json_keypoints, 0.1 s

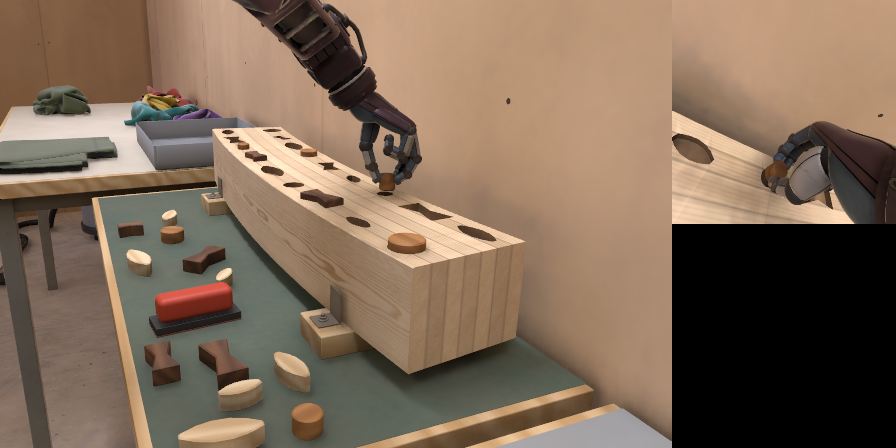R 470 -420 933, -1 0 -100, 78 -62 -1, 15, tips 12 26 104, 21 53 105, 5 53 105, -8 35 48, -18 34 44. Base. Camera -178 -921 1126, 70 64 -31, 68 -73 1
{"arm": {"points": [471.1, -420.8, 1053.3, 456.9, -409.7, 933.4, 483.9, -431.2, 933.2], "thumb": [12.4, 25.6, 103.5], "index": [20.6, 52.7, 104.9], "middle": [5.1, 52.7, 104.6], "ring": [-8.3, 34.7, 47.7], "little": [-18.1, 33.6, 43.6]}, "base": [0.0, 0.0, 0.000]}

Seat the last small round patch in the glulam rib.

{"arm": {"points": [470.6, -420.7, 1052.3, 462.3, -414.4, 932.3, 478.0, -426.9, 932.3], "thumb": [13.8, 40.3, 98.5], "index": [18.5, 44.9, 102.3], "middle": [5.1, 45.2, 101.5], "ring": [-8.3, 34.8, 47.4], "little": [-17.8, 33.6, 43.7]}, "base": [-0.1, 0.2, 0.000]}
